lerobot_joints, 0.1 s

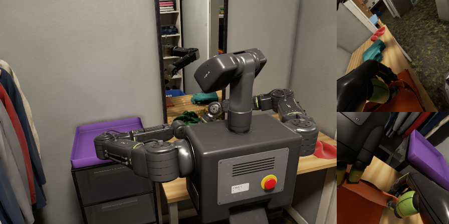R joints 91 30 -103 89 111 -46 -36, 485 -21 902, 0 -1 -100, 9 100 -1, 8, tips 15 39 122, 21 61 125, 4 61 125, -13 56 122, -28 58 109. L joints 76 35 -88 120 79 -50 -3, 339 -27 906, 0 -7 -100, -4 100 -7, 0, tips 17 -42 123, 25 -57 125, 4 -58 125, -13 -52 122, -27 -53 109. Torso joints 405. Base. Camera -564 313 1580, 90 -18 -40, -22 -97 -6
{"right_j1.pos": 90.9, "right_j2.pos": 29.7, "right_j3.pos": -102.9, "right_j4.pos": 89.5, "right_j5.pos": 111.3, "right_j6.pos": -45.8, "right_j7.pos": -35.8, "right_grip.pos": 8, "right_thumb_x.pos": 15.5, "right_thumb_y.pos": 38.5, "right_thumb_z.pos": 122.4, "right_index_x.pos": 21.4, "right_index_y.pos": 61.4, "right_index_z.pos": 125.3, "right_middle_x.pos": 3.6, "right_middle_y.pos": 61.1, "right_middle_z.pos": 124.8, "right_ring_x.pos": -12.7, "right_ring_y.pos": 56.1, "right_ring_z.pos": 121.9, "right_little_x.pos": -27.7, "right_little_y.pos": 58.0, "right_little_z.pos": 109.2, "left_j1.pos": 75.6, "left_j2.pos": 34.5, "left_j3.pos": -88.0, "left_j4.pos": 120.3, "left_j5.pos": 78.5, "left_j6.pos": -49.6, "left_j7.pos": -2.9, "left_grip.pos": 0, "left_thumb_x.pos": 16.9, "left_thumb_y.pos": -42.0, "left_thumb_z.pos": 122.8, "left_index_x.pos": 24.9, "left_index_y.pos": -56.5, "left_index_z.pos": 125.4, "left_middle_x.pos": 4.3, "left_middle_y.pos": -58.1, "left_middle_z.pos": 125.5, "left_ring_x.pos": -12.8, "left_ring_y.pos": -51.8, "left_ring_z.pos": 122.0, "left_little_x.pos": -27.1, "left_little_y.pos": -52.8, "left_little_z.pos": 108.8, "t1.pos": 404.9, "forward.pos": 0.0, "left.pos": 0.0, "turn_left.pos": 0.0}

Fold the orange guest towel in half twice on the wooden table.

{"right_j1.pos": 89.7, "right_j2.pos": 33.1, "right_j3.pos": -102.2, "right_j4.pos": 90.3, "right_j5.pos": 112.2, "right_j6.pos": -46.2, "right_j7.pos": -39.1, "right_grip.pos": 0, "right_thumb_x.pos": 17.0, "right_thumb_y.pos": 49.4, "right_thumb_z.pos": 118.3, "right_index_x.pos": 20.5, "right_index_y.pos": 53.3, "right_index_z.pos": 122.8, "right_middle_x.pos": 3.9, "right_middle_y.pos": 56.8, "right_middle_z.pos": 123.0, "right_ring_x.pos": -12.7, "right_ring_y.pos": 56.5, "right_ring_z.pos": 121.9, "right_little_x.pos": -27.7, "right_little_y.pos": 58.5, "right_little_z.pos": 109.2, "left_j1.pos": 76.3, "left_j2.pos": 30.1, "left_j3.pos": -89.8, "left_j4.pos": 118.2, "left_j5.pos": 75.9, "left_j6.pos": -48.8, "left_j7.pos": 0.5, "left_grip.pos": 0, "left_thumb_x.pos": 19.3, "left_thumb_y.pos": -70.6, "left_thumb_z.pos": 107.7, "left_index_x.pos": 20.1, "left_index_y.pos": -38.3, "left_index_z.pos": 117.3, "left_middle_x.pos": 4.6, "left_middle_y.pos": -47.6, "left_middle_z.pos": 120.5, "left_ring_x.pos": -12.7, "left_ring_y.pos": -51.3, "left_ring_z.pos": 121.8, "left_little_x.pos": -27.1, "left_little_y.pos": -53.2, "left_little_z.pos": 108.8, "t1.pos": 402.2, "forward.pos": 0.1, "left.pos": 0.0, "turn_left.pos": 0.0}
